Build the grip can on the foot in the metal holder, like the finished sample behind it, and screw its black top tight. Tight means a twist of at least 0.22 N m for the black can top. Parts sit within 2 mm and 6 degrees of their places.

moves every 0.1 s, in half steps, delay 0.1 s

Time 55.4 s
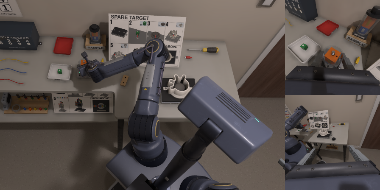C561 R666729315465546582593511534110e620663255 L445798455458562566584499554057e537723424

hold
hold
L501494498
L507486488
L517474472
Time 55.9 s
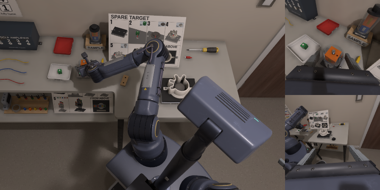C561 R666729315465546582593510534110e620663255 L445799454458563566584500554083e537722424

L526458456
L536450447501500498475
L551454447499502497500
L566462453495504496500
L584474462491506495500e568450458
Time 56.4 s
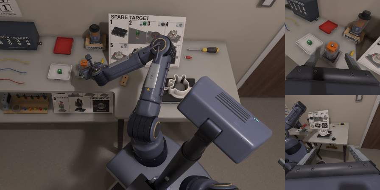C561 R666729315465546582593510534110e620663255 L458787441460564565585499553075e546709417

L599486468488508493500
L603492472486510492500
L606492471486510492500
L604490470486508492500
L605490468486508492500e570448398
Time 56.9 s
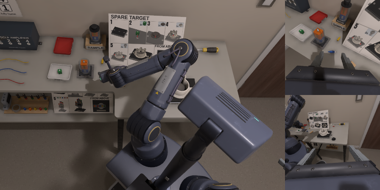C561 R666729315465546582593510534110e620663255 L483784434469573560589500546058e567695398

L603492467486510492500e559450392
L600494470486510492500e544452386
L603494474484510492500e530448379
L603494474483510493500
L603492472485510494500
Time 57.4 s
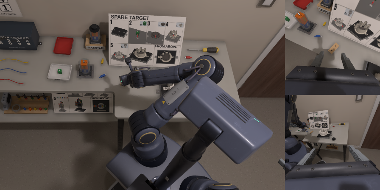C561 R666729315465546582593510534110e619663255 L515782424480584550593500537058e578681366

L602492471485508494500e504474390
L601494473485508494500e536514402
L602496475485510494500e554542412
L602504475485508494500
L602510475483508493500
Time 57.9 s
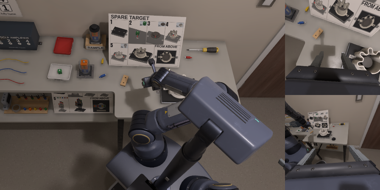C561 R666729315465546582593511534110e620663255 L544781417488591540596500529058e587685338

L603514478483510493500
L604518481483510493500
L605522485483508495500
L608526488483508495500
L604524491483510493500e520530497
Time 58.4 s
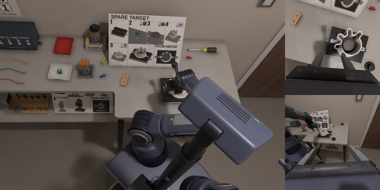C561 R666729315465546582593511534110e620663255 L570785412493596528598501522058e593695328

L600522492483510493500e519526505
L601524494484510496500
L600528496484508496500
L603530495483508495500
L601528494483510495500
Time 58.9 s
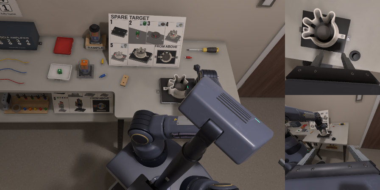C561 R666729315465546582593510534110e619663255 L599792410497599514599501513058e599703332

L597524493484510496500
L591522493486508497500
L573518494488506497500
L546512497493504497500
L522506500
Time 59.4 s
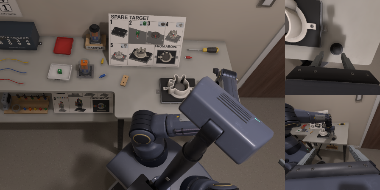C561 R666729315465546582593511534110e619663255 L623798408499600501600501506058e603709339

hold
hold
hold
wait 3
L496498500
hold
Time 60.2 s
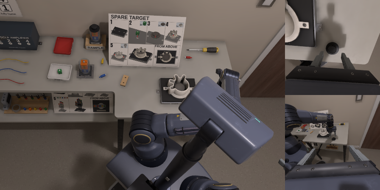C561 R666729315465546582593511534110e619663255 L625799408500600500600500505058e603709340

hold
hold
L498516499
L497532497
L496544499498500499500e510528506
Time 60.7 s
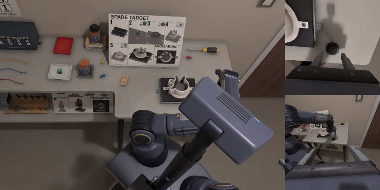C561 R666729315465546582593511534110e619663255 L624804408500600500600500505058e603711340

L496550500
L497538501
L498524499
L498514499
L500506500
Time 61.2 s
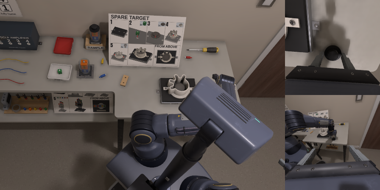C561 R666729315465546582593511534110e619664255 L624812408500600500600500505058e605717342

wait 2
L497498501500500500460
L497498501500500500460
L496500499500500500460
hold
L498498499500502500460
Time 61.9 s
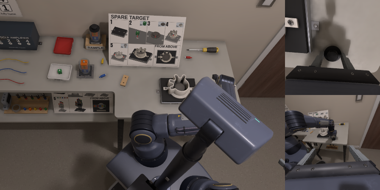C561 R666729315465546582593511534110e619664255 L624812408500600500600500505041e605717342

L497498501500500500464
hold
hold
hold
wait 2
L498484499
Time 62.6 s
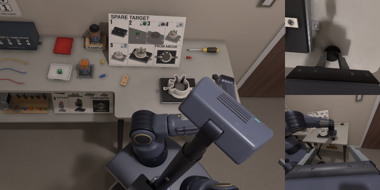C561 R666729315465546582593511534110e619664255 L624812408500600500600500505035e605717342

L500468500
L500452500
L498444499
L498452499
L497466501
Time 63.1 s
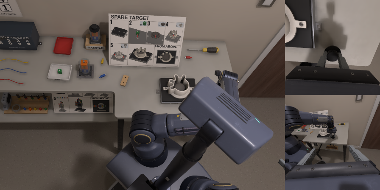C561 R666729315465546582593511534110e619664255 L625800408500600500600500505035e603710340

L497482501
hold
hold
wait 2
L481488503501496498500
L460474508501490498500
